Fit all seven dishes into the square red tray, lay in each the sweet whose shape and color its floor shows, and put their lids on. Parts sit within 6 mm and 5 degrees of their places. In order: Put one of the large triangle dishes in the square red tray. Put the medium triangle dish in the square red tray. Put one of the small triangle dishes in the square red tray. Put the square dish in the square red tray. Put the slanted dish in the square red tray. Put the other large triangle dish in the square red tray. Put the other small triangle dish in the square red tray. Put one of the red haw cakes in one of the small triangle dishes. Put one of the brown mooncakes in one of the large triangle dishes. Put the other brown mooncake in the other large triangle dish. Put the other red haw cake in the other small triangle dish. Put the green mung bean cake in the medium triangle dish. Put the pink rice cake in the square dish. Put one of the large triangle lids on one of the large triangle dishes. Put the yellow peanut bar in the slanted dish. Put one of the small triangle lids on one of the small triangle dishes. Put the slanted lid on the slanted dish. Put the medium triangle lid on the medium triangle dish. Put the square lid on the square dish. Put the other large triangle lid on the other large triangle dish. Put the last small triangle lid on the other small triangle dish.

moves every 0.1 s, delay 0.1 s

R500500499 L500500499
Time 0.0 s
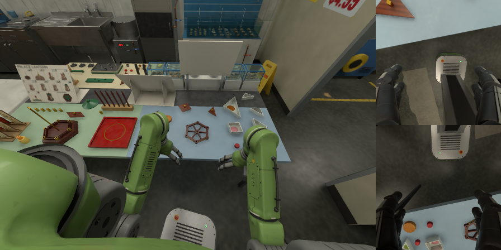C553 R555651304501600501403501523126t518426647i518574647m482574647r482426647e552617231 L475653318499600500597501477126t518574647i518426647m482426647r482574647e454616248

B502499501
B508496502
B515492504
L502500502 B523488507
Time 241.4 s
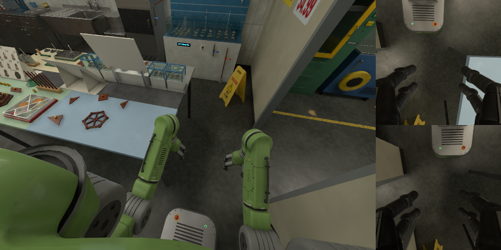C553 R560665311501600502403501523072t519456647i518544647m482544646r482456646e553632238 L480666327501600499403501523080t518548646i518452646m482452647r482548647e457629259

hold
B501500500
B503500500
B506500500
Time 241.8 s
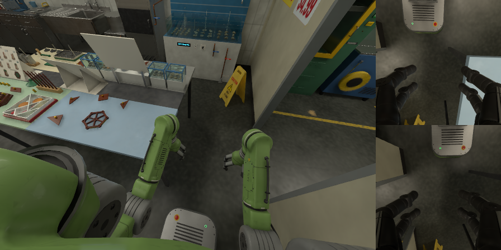C553 R560665311501600502403501523072t519456647i518544647m482544646r482456646e554632238 L480667327501600499403502523080t518548646i518452646m482452647r482548647e458629259

B508500500
B511500500
B513500500
B516499500
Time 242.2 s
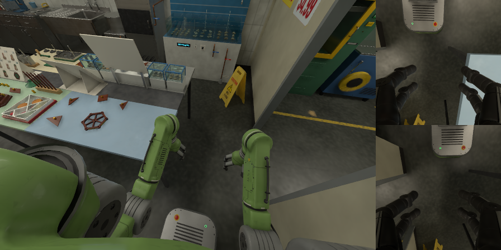C553 R560665311501600502403501523072t519456647i518544647m482544646r482456646e553632238 L480666327501600499403501523080t518548646i518452646m482452647r482548647e458629260

B518499500
B521500500
B524500500
B526500500
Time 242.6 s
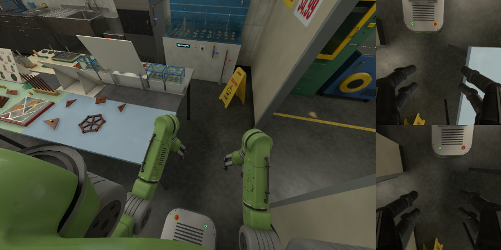C553 R560665311501600502403501523072t519456647i518544647m482544646r482456646e553632240 L480666327501600499403501523080t518548646i518452646m482452647r482548647e458629261

B528500500
B530500500
B533499500
B536499499
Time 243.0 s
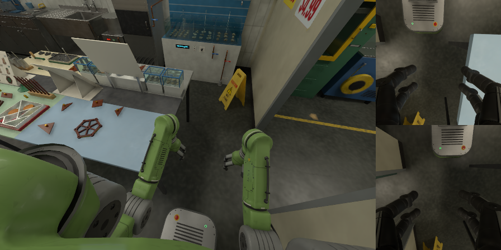C553 R560665311501600502403501523072t519456647i518544647m482544646r482456646e554632240 L480666327501600499403501523080t518548646i518452646m482452647r482548647e458629261

B538499499
B540500500
B541500500
B543500500
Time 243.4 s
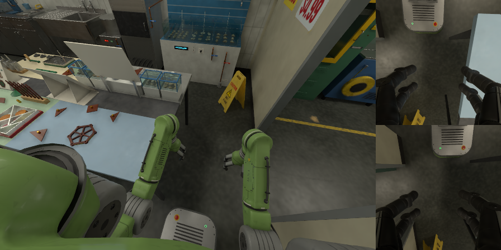C553 R560665311501600502403501523072t519456647i518544647m482544646r482456646e553632240 L480666327501600499403501523080t518548646i518452646m482452647r482548647e458629262

B545499500
B548499500
B550499500
B551500500
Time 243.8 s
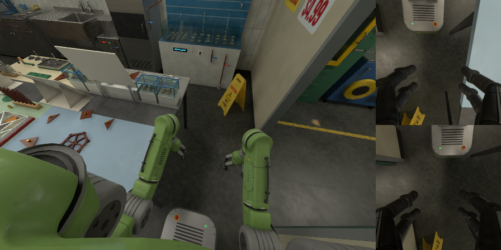C553 R560665311501600502403501523072t519456647i518544647m482544646r482456646e554632241 L480666327501600499403501523080t518548646i518452646m482452647r482548647e459629262

B553499499
B554499499
B556499500
B557500500
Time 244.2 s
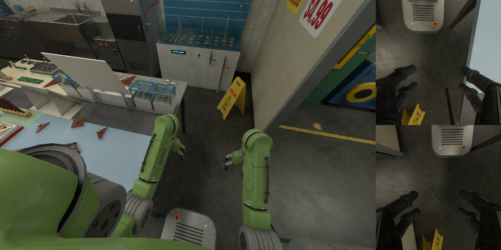C553 R560665311501600502403501523072t519456647i518544647m482544646r482456646e554632241 L480666327501600499403501523080t518548646i518452646m482452647r482548647e459629262

B559500500
B560499500
B562499500
B562499499
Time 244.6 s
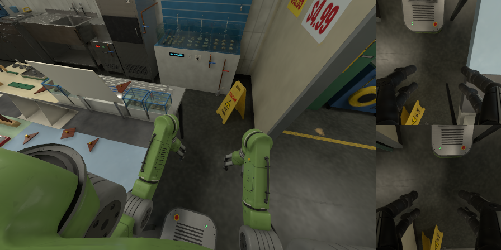C553 R560665311501600502403501523072t519456647i518544647m482544646r482456646e554632241 L480666327501600499403501523080t518548646i518452646m482452647r482548647e459629262

B563499499
B564499500
B565500500
B566500500
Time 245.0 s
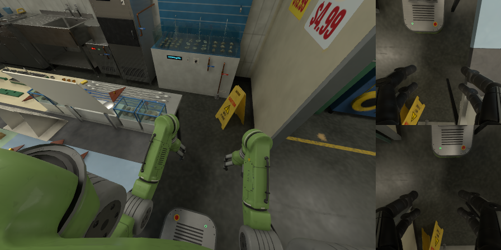C553 R560665311501600502403501523072t519456647i518544647m482544646r482456646e554632242 L480666327501600499403501523080t518548646i518452646m482452647r482548647e459629263

B566499500
B567499500
B567499499
B568499499
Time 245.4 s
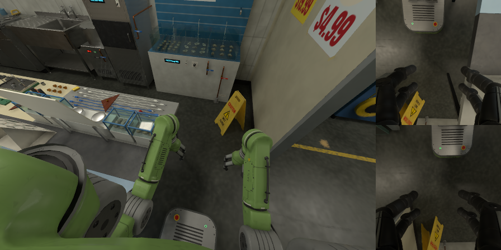C553 R560665311501600502403501523072t519456647i518544647m482544646r482456646e554632241 L480667327501600499403501523080t518548646i518452646m482452647r482548647e459629263

B568499500
B568499500
B567499500
B568499499
